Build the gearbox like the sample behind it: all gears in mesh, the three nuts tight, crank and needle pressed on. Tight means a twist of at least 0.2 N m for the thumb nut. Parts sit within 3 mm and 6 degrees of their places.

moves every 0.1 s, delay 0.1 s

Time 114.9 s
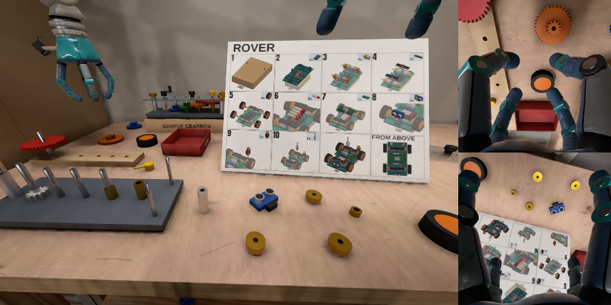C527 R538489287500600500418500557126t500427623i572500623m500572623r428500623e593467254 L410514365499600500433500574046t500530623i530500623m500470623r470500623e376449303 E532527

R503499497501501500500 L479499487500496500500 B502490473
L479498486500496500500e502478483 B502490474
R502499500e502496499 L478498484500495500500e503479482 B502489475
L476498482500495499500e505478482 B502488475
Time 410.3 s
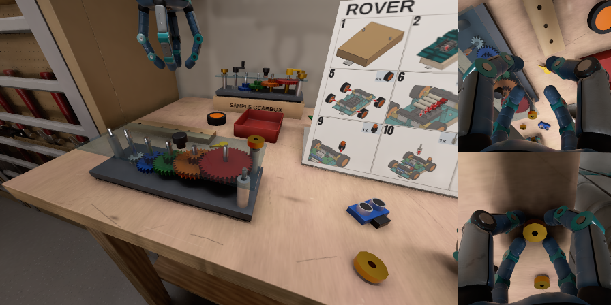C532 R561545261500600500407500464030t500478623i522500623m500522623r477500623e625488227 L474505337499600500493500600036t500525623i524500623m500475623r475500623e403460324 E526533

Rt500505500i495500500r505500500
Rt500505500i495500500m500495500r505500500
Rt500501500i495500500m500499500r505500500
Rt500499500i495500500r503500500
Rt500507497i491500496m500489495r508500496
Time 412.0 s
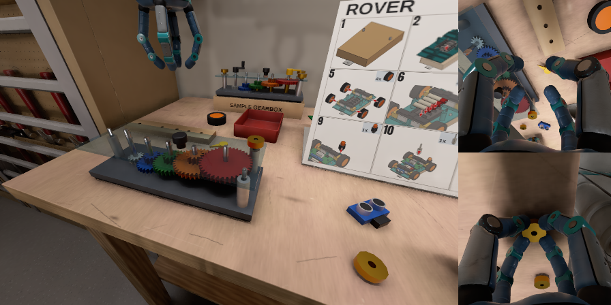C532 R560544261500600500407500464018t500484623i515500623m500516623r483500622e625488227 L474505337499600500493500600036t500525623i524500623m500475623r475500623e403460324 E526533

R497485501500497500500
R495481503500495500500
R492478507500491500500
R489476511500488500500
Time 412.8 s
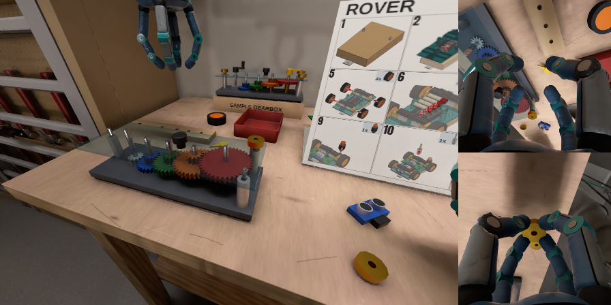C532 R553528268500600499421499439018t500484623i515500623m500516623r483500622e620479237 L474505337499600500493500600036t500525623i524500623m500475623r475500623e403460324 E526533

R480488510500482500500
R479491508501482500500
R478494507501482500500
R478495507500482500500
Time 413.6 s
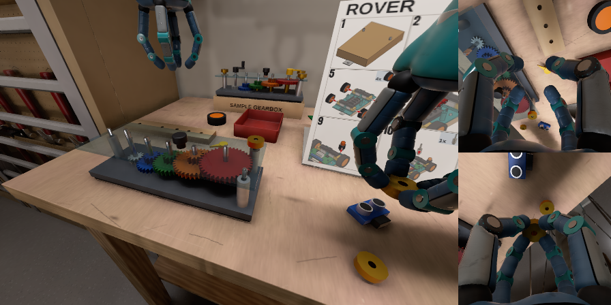C532 R535523276499600499465499406018t500484623i515500623m500516623r483500622e605475253 L474505337499600500493500600036t500525623i524500623m500475623r475500623e403460324 E526533

R479496508501482500500
R480495509500482500500
R479496508500482500500
R479497507500482500500
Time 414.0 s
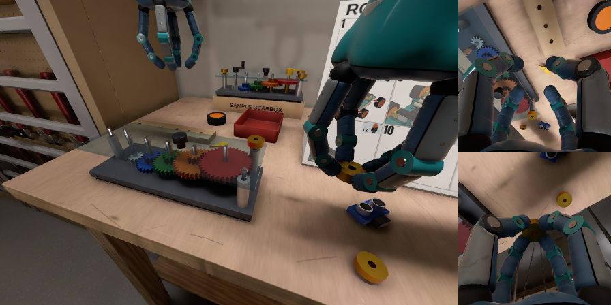C532 R526522280500600499491499400018t500484623i515500623m500516623r483500622e596474259 L474505337499600500493500600036t500525623i524500623m500475623r475500623e403460324 E526533

R479496507501483500500
R480496506501484500500
R481498505500486500500
R482500505500488500500
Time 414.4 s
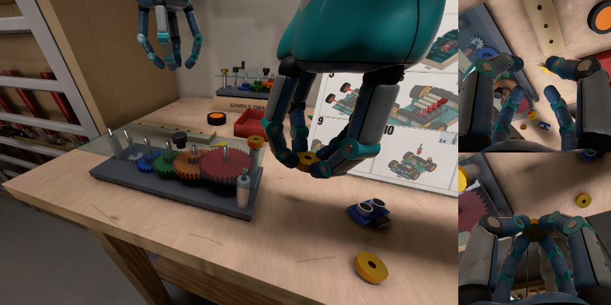C532 R517521283500600500517500401018t500484623i515500623m500516623r483500622e587473263 L474505337499600500493500600036t500525623i524500623m500475623r475500623e403460324 E526533

R482502505500489501500
R482502504500489501500
R483502504500490500500t500516491m499476486
R485502505500491500500
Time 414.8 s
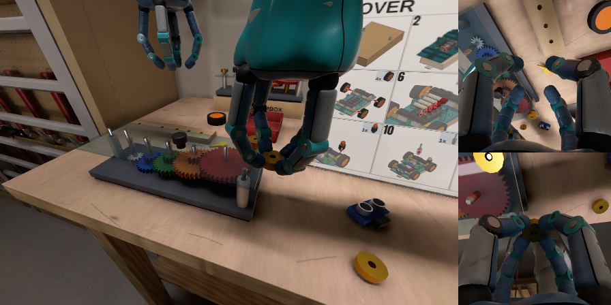C532 R510523285500600499533499406018t500484623i515500623m500516623r483500622e580473266 L474505337499600500493500600036t500525623i524500623m500475623r475500623e403460324 E526533

R486502505500492500500
R488501503500493500500
R492500501500495500500
R495499500501497500500
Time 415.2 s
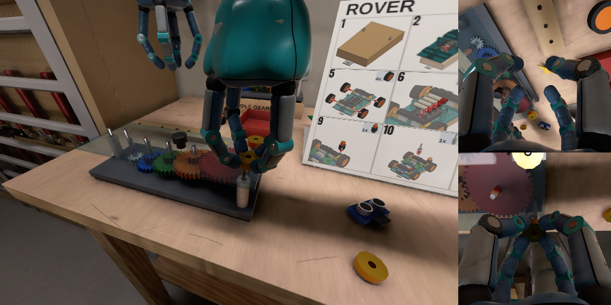C532 R504524287500600499544499410018t500484623i515500623m500516623r483500622e574474267 L474505337499600500493500600036t500525623i524500623m500475623r475500623e403460324 E526533

hold
R499498499500500500500m499476486
Rm499476486
Rm499476486r523499487
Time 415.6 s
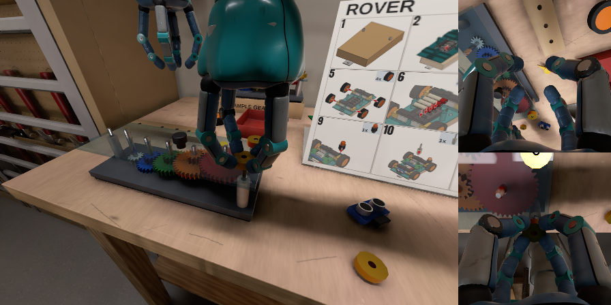C532 R503525287500600499545499411018t500484623i515500623m500516623r483500622e572474267 L474505337499600500493500600036t500525623i524500623m500475623r475500623e403460324 E526533

Rm499476486r523499487
Ri478499486m499476486r523499487
R500498499i478499486m499476486r523499487
R501498498i478499486m499476486r523499487
R501499498i478499486m499476486r523499487
R501500499i478499486m499476486r523499487
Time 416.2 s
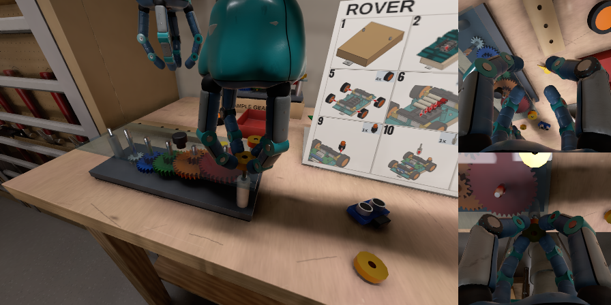C532 R504524287500600499545499411018t500484623i515500623m500516623r483500622e573474267 L474505337499600500493500600036t500525623i524500623m500475623r475500623e403460324 E526533

R500500500i478499486m498476486r523499487
R500500499i478499486m498476486r523499487
R499500499i478499486m498476486r523499487
R499500499i478499486m498476486r523499487
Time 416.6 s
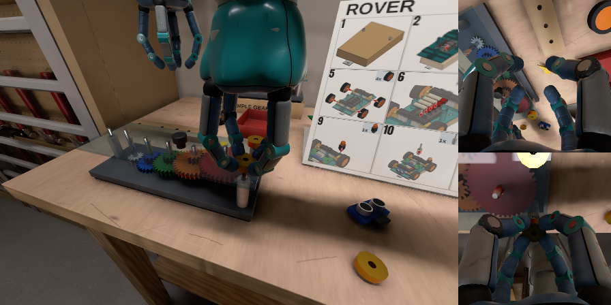C532 R504525287500600499545499411018t500484623i515500623m500516623r483500622e573474267 L474505337499600500493500600036t500525623i524500623m500475623r475500623e403460324 E526533

Ri478499486m498476486r523499487
R500500499i478499486m498476486r523499487
Ri478499486m498476486r523499487
Ri478499486m498476486r523499487
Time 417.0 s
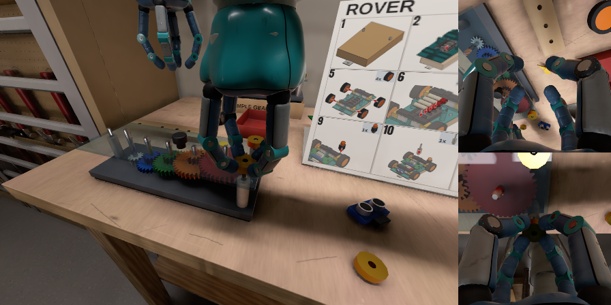C532 R504526287500600499545499411018t500484623i515500623m500516623r483500622e573474267 L474505337499600500493500600036t500525623i524500623m500475623r475500623e403460324 E526533

Ri478499486m498476486r523499487
Ri478499486m498476486r523499487
Ri478499486m498476486r523499487
Ri478499486m498476486r523499487
R499499499i478499486m498476486r523499487
R499500499i478499486m498476486r523499487
Ri478499486m498476486r523499487
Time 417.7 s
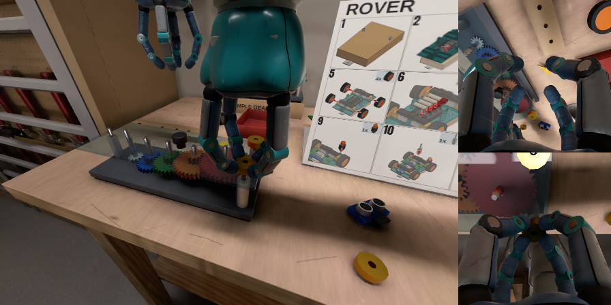C532 R504526287500600499545499411018t500484623i515500623m500516623r483500622e573475267 L474505337499600500493500600036t500525623i524500623m500475623r475500623e403460324 E526533

R500499499i478499486m498476486r523499487
R500500499i478499486m498476486r523499487
Ri478499486m498476486r523499487
Ri478499486m498477486r523499487
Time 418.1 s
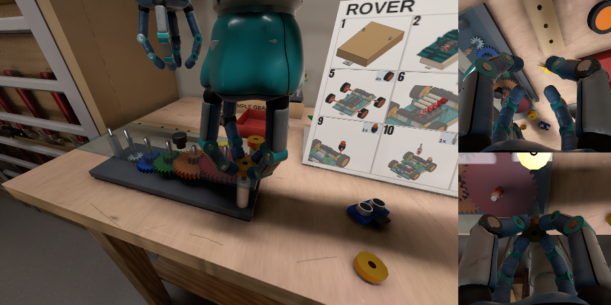C532 R504527287500600499545499411018t500484623i515500623m500516623r483500622e573475267 L474505337499600500493500600036t500525623i524500623m500475623r475500623e403460324 E526533

R500498499500501500500i478499486m498476486r523499487
R500498499500509500500i478499486m498476486r523499487
R500498499500520500500i478499486m498477486r523499487
R500498499500530499500i478499486m498477486r523499487
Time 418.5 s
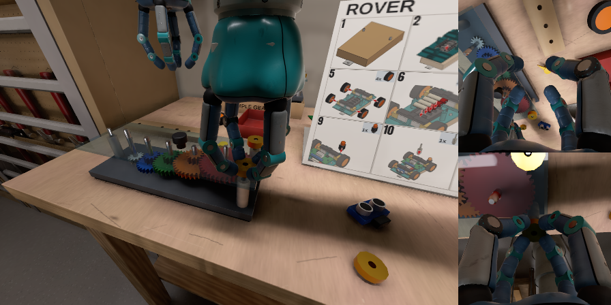C532 R504527287500600499536499407018t500484623i515500623m500516623r483500622e573475267 L474505337499600500493500600036t500525623i524500623m500475623r475500623e403460324 E526533

R500498499500537499500i478499486m498476486r523499486
R500498499500541500500i478499486m498476486r523499486
R500498499500542500500i478499486m498476486r523499486
R500498500500541499500i478499486m498476486r523499487
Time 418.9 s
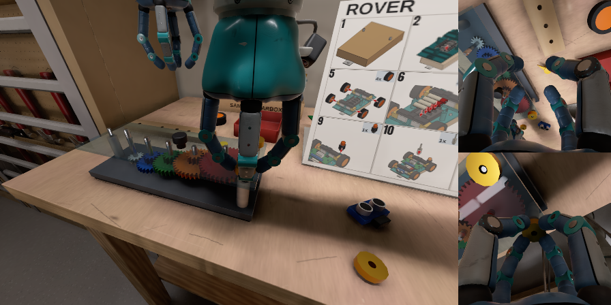C532 R504527287500600499481499402018t500484623i515500623m500516623r483500622e573477267 L474505337499600500493500600036t500525623i524500623m500475623r475500623e403460324 E526533

R499498500500541499500i478499486m498476486r523499486
R499498499501542499500i478499486m498476486r523499486e500500500
R500498499501542499500i478499486m498476486r523499487e500499500
R500498500500541500500i478499486m498476486r523499487
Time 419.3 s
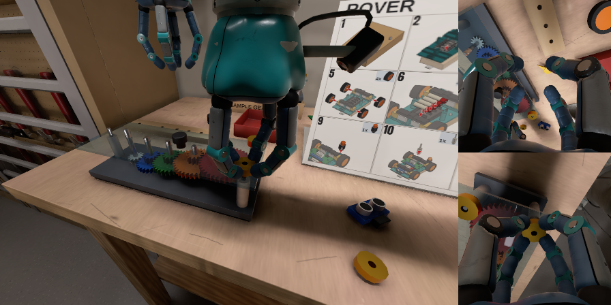C532 R503527287500600499427500431018t500484623i515500623m500516623r483500622e572478267 L474505337499600500493500600036t500525623i524500623m500475623r475500623e403460324 E526533

R500498499500541500500i478499486m498476486r523499486
R500498499500542499500i478499486m498476486r523499487
R500498499500542499500i478499486m498476486r523499487
R499499499500541500500i478499486m498476486r523499487
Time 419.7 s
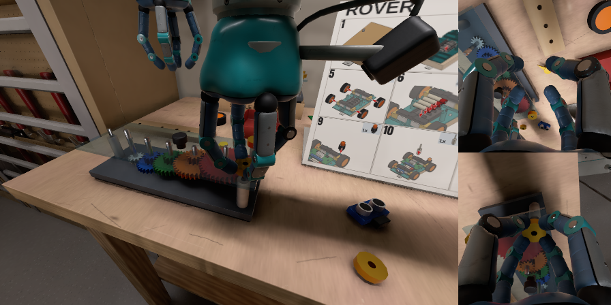C532 R504527287501600499401500487018t500484623i515500623m500516623r483500622e572479267 L474505337499600500493500600036t500525623i524500623m500475623r475500623e403460324 E526533

R499499499500541500500i478499486m498476486r523499487
R500498499500542499500i478499486m498476486r523499486
R500498499501542499500i478499486m498476486r523499486
R500498499501541500500i478499486m497476486r523499487
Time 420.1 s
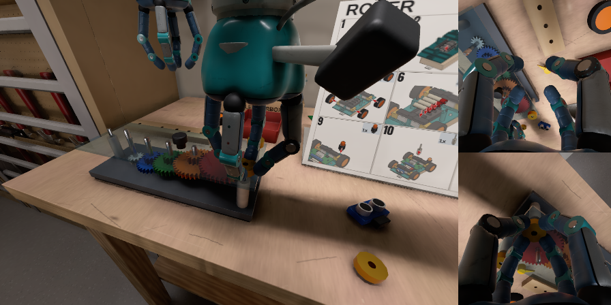C532 R503527287501600499412501548018t500484623i515500623m500516623r483500622e572481267 L474505337499600500493500600036t500525623i524500623m500475623r475500623e403460324 E526533

R501498499500541500500i478499486m497476486r523499487
R501498499500542499500i478499486m497476486r523499486
R501499499500542499500i478499486m497476486r523499486e501499500
R501499499500541500500i477499486m497476486r523499487e503489502
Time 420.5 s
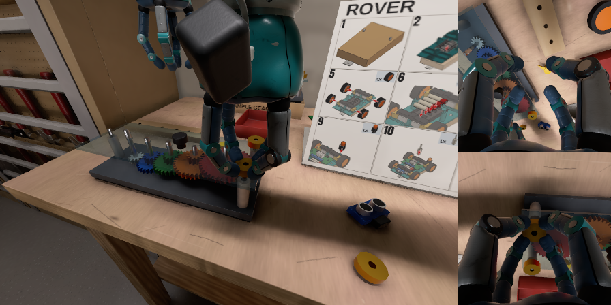C532 R504527287501600499457501590018t500484623i515500623m500516623r483500622e572484266 L474505337500600500493500600036t500525623i524500623m500475623r475500623e403460323 E526533

R501499499500541500500i477499486m497476486r523499487e503491501
R501498499500542499500t499516492i477499486m497476486r523499487
R502498499500542499500i477499486m497476486r522499487
R502498499500542499500i477499486m497476486r522499487
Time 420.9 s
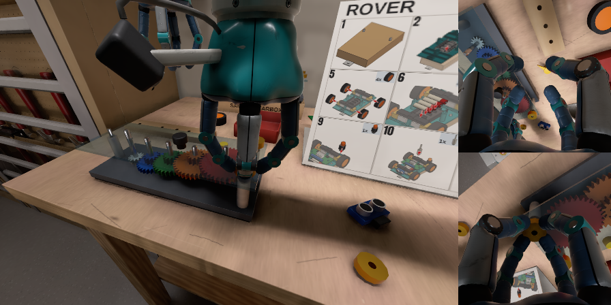C532 R504527287500600499518501598018t500484623i515500623m500516623r484500622e572481266 L474505337500600500493500600036t500525623i524500623m500475623r475500623e403460323 E526533

R502498499500542499500i477499485m497476485r522499486
R501498498500541499500i477499485m497476486r522499486
R501498498500541499500i477499486m497477486r522499487e502492501
R501497498500542500500i477499485m497476486r522499487e503488502
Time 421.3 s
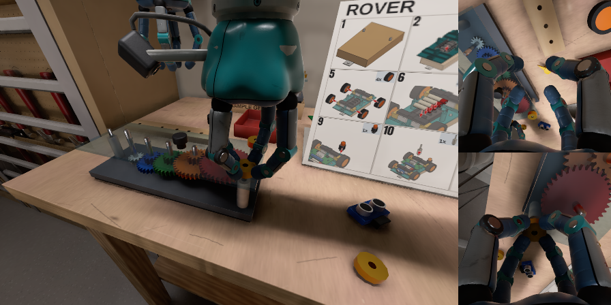C532 R504527287501600499572500569018t500484623i515500623m500516623r484500622e572484266 L474505337499600500493500600036t500525623i524500623m500475623r475500623e403460323 E526533

R501497498500540500500i477499485m497476486r522498487
R501497498500534500500i477498486m498477486r522498487
R500497498500525499500t499516491i477498485m498477486r522498487
R500497498500514499500i477498486m498477486r522498487
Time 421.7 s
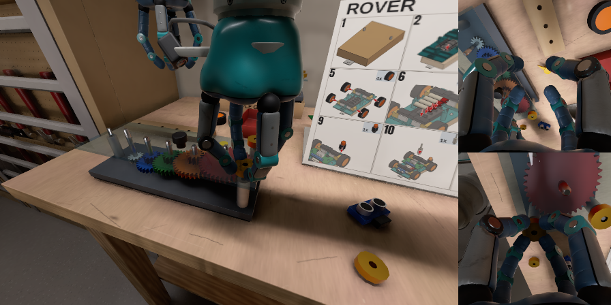C532 R504527287500600499598500522018t500484623i515500623m500516623r484500622e572482266 L474505337499600500493500600036t500525623i524500623m500475623r475500623e403460323 E526533

Ri477498486m498477486r522498487
Ri477498486m498477486r522498487
Ri477498486m498477486r522498487
Rt500513494i482499490m498482491r517499491
Rt500504498i493500497m499494497r506500497
Rt500499500i501500500m500501500r499500500
Rt500498500i502500500m500502500r498500500
Rt500497500i503500500m500503500r497500500
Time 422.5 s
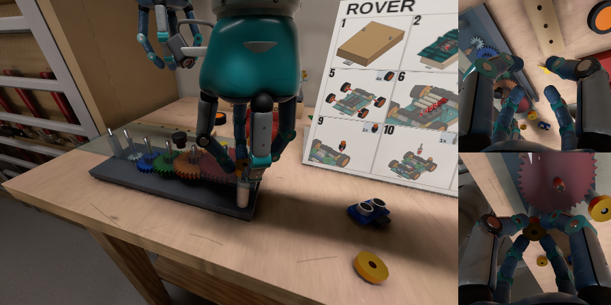C532 R504527287500600499599500514022t500482624i517500623m500518623r482500623e572482266 L474505337499600500493500600036t500525623i524500623m500475623r475500623e403460323 E526533

Rt500496500i503500500m500504500r496500500
Rt500494499i506500499m500506499r495500500
Rt500496500i505500500m500505500
Rm500503500
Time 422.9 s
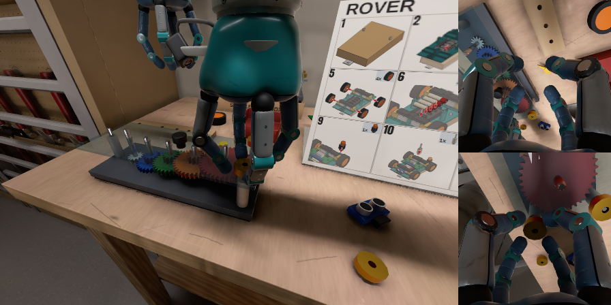C532 R504527287501600499599500514031t500477623i522500623m500522623r478500623e572482266 L474505337499600500493500600036t500525623i524500623m500475623r475500623e403460324 E526533

hold
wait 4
R500498499500498500500
R500499499500488500500
R500499499500476500500
